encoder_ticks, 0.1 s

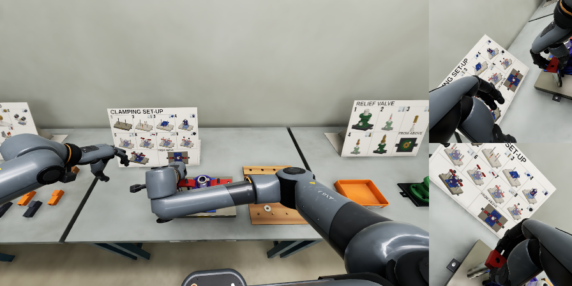R joints 52 14 -81 103 15 -99 95, 451 120 130, 0 -6 -100, 100 -4 0, 22, tips 17 27 124, 25 66 124, 6 66 125, -14 43 56. L joints -27 93 11 132 80 -40 7, 460 321 222, 0 0 -100, -85 53 0, 57, tips 17 -10 124, 27 -84 125, 6 -84 125, -13 -40 67. Torso joints 792. Base. Head -4 47. Camera 131 -4 688, 68 -4 -73, -6 -100 0
2639,2207,1130,3222,2220,926,3132,22,17,27,124,25,66,124,6,66,125,-14,43,56,1746,3106,2178,3554,2956,1593,2125,57,17,-10,124,27,-84,125,6,-84,125,-13,-40,67,792,0,0,2048,2006,2582

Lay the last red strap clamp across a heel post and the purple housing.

2640,2207,1131,3221,2220,925,3131,7,19,52,116,24,54,121,6,53,119,-13,43,56,1748,3107,2176,3553,2956,1594,2125,57,17,-9,124,27,-84,125,6,-84,125,-13,-40,67,792,0,0,2048,2005,2582
